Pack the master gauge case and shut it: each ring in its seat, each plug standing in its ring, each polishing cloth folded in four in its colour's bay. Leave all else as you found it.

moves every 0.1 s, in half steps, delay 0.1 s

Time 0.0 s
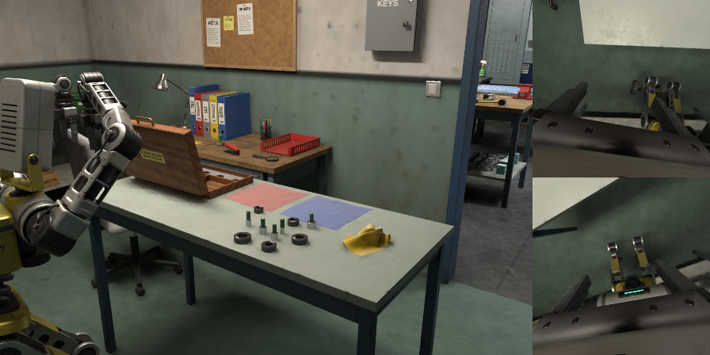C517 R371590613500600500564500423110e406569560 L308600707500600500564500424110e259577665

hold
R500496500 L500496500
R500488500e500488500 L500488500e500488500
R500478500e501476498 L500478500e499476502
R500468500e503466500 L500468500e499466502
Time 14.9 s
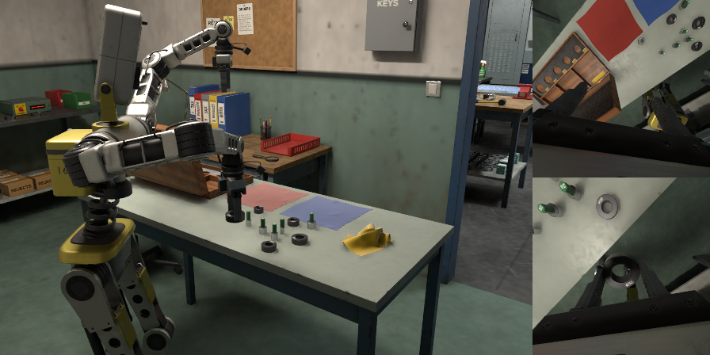C517 R477633580500600500533500406060e461558513 L465552700500600500497500400110e400530701

R488496419e472496426
R489494427e471496433
R490494438e473496445
R492496454500498500500e477498459
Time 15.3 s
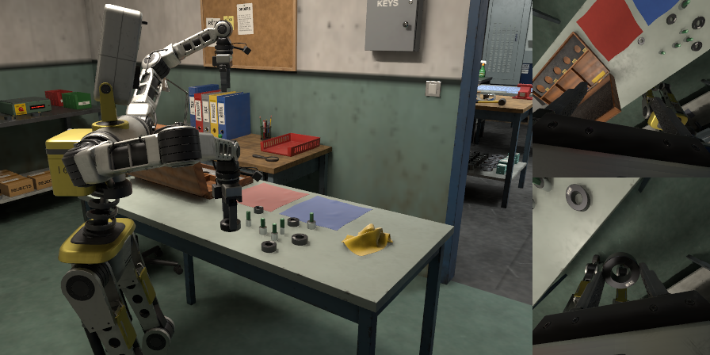C517 R475633564500600500534500406060e454558498 L465552700500600500497500400110e400530701

R495500466e484500473
R497500482
hold
hold
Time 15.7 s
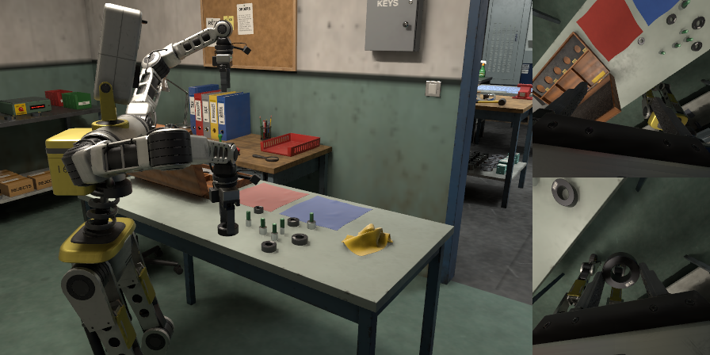C517 R474633560500600500535500406060e452558494 L465552700500600500497500400110e400530701

hold
hold
B501500494
B503500482
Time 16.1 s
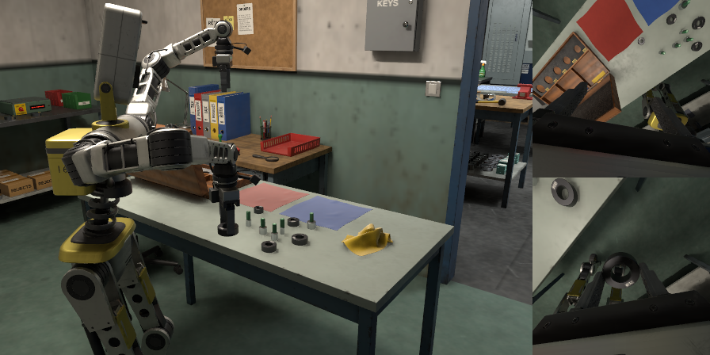C517 R474633559500600500534500406060e452558493 L466552699500600500497500400110e401530701

B505500469
L503500497 B506500458
B508499448
R498498499 L501500498 B510499439
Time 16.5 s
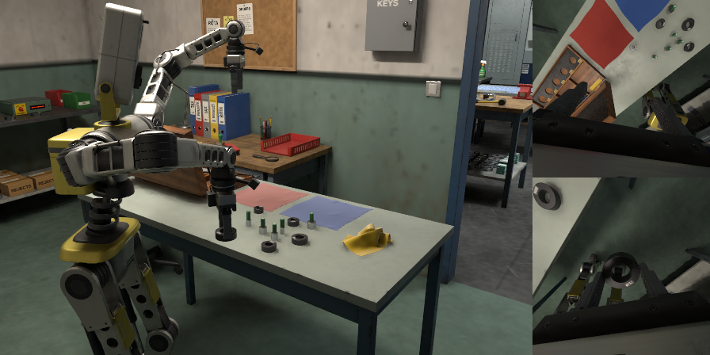C517 R472633548500600500522500402060e442558485 L481552688500600500485500401110e417530697

R500498497 B511499432
B511500428
B511500426
B512499425
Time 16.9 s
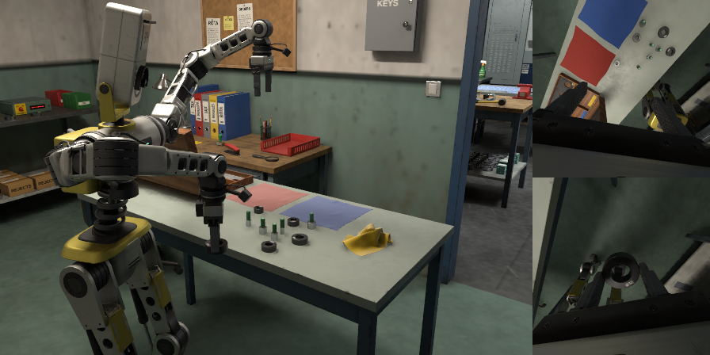C517 R467633530500600500503500400060e428558476 L503552666500600500466500406110e438529689

B512499427
B511499432
B509499438
B508499446
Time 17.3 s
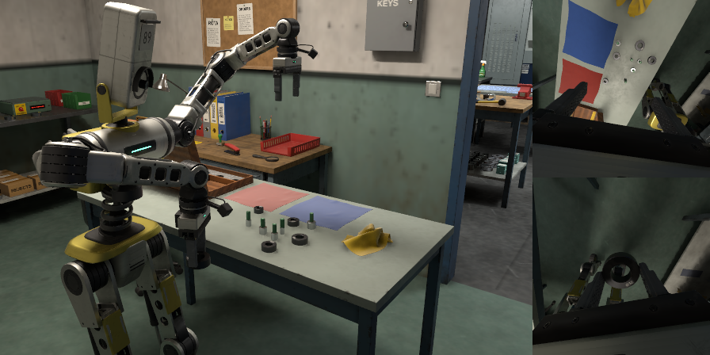C517 R456633510500600500479500402060e403558466 L523552633500600500445500417110e469529669

B507500456
B505500468
L500500503 B503500480
R500498503
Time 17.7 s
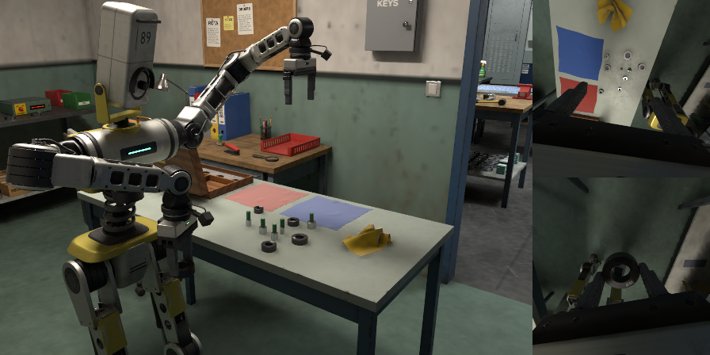C517 R450633502500600500469500405060e392558464 L530552618500600500436500423110e479529659

L499500504
L499500504
hold
R500498500
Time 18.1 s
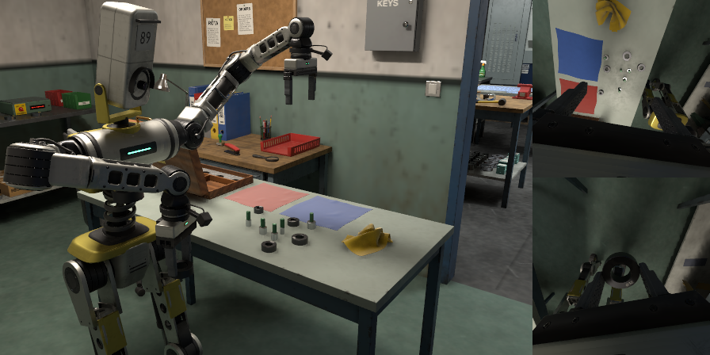C517 R450633503500600500469500405060e392558464 L529552619500600500436500423110e479530659

hold
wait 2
L500502503
L502510510500496500500
L504520520502492501500
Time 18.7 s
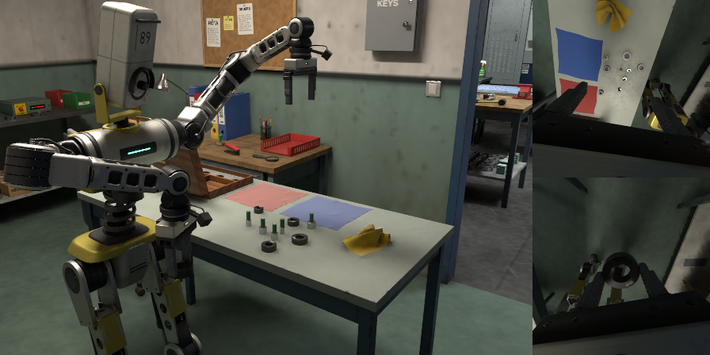C517 R450633502500600500469500405060e392558464 L529552619500600500436500423110e479530659

L505530528503488500500e494514519
L505542534503484500500e491518526
L504552538504482501500e494526532
L503566539503482503500e497536534
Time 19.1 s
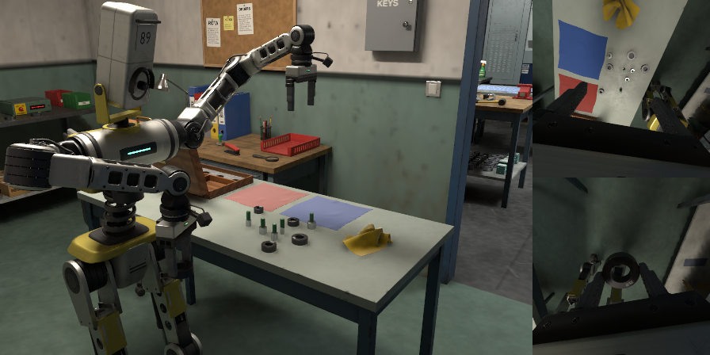C517 R450633502500600500469500405060e392558464 L531559624500600502443501418110e478533664

L501578538503482503500e496542536
L498586533505482504500e498548533
L495594522503484505500e502552531
L489602509503488505500e505558528
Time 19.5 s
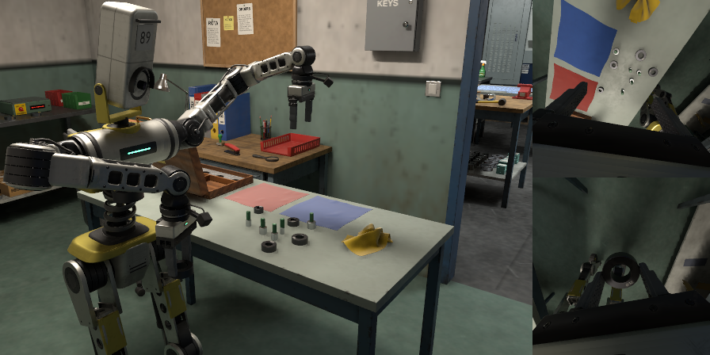C517 R450633502500600500469500405060e392558464 L531576632497600504455502411110e477542672

L485606495503492505500e509560523
L480606480e513562516
L475602465502500501500e516564509
L468596451500504503500e521564503
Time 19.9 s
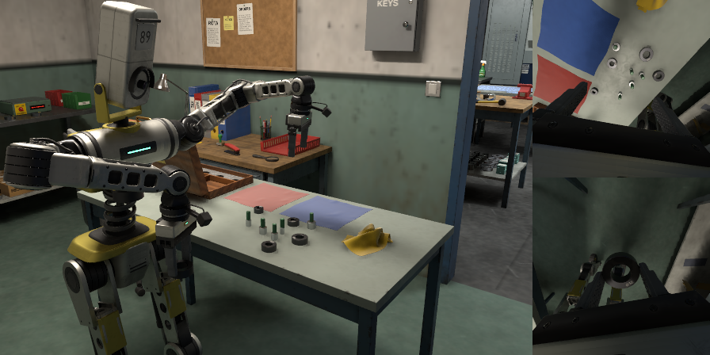C517 R450633502500600500469500405060e392558464 L527602630493600506461503408110e480559677

L464588440499508502500e525558495
L462578433498512499500e526550488
L459566431497514497500e529546485
L457554431495516496500e527540481
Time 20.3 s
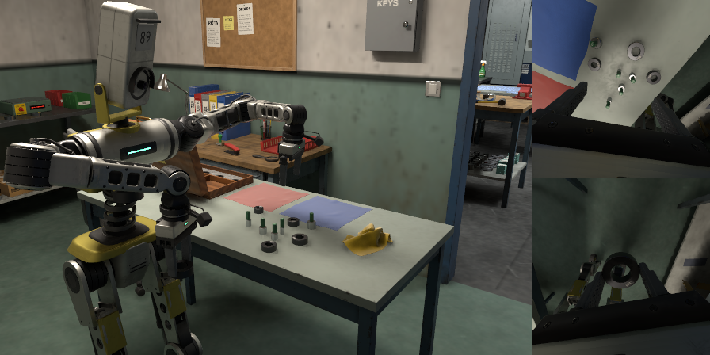C517 R450633503500600500469500405060e392558464 L519621617493600506455502411110e486571675

L457542434494516495500
L456536441495516496500
L459526449495516496500e521520479
L463520457494514498500e518514482
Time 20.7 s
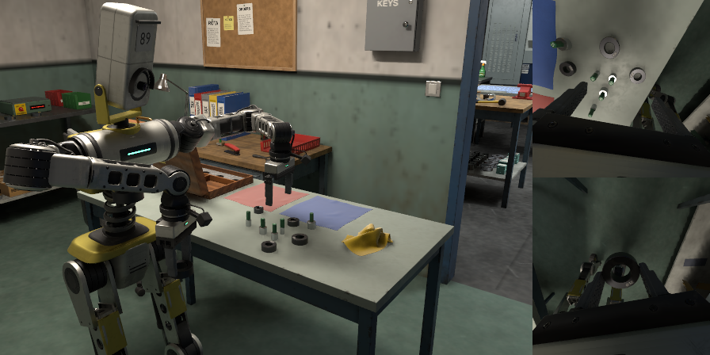C517 R450633502500600500469500405060e392558464 L510630603498600503444501417110e492578670

L471516467494510498500e516510485
Re499500502 L478510476497508497500e510502488
L486504485
L494502492498502499500
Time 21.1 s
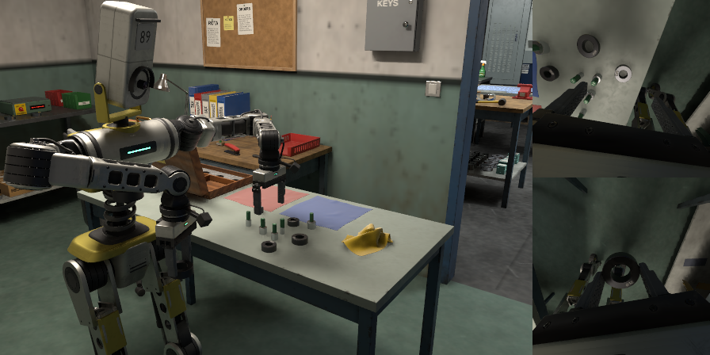C517 R450633502500600500469500405060e392557464 L504632596500600500438500421110e494579667

hold
L500500500
hold
hold
L499514502500504500489
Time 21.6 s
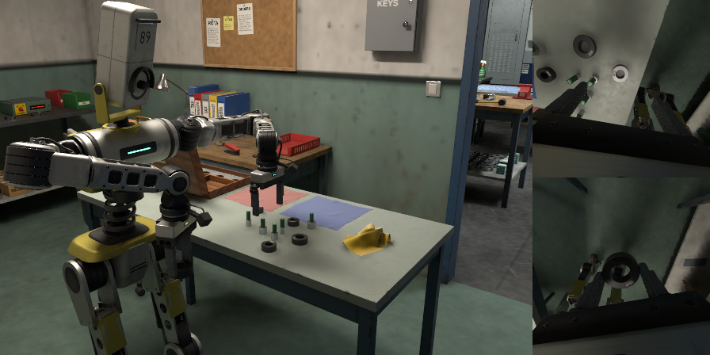C517 R450633502500600500469500405060e392557464 L503633595500600500438500422110e494579667

L499530502500508500472
L499542502500510500500
L499550502500512500483
L500556503499512502500
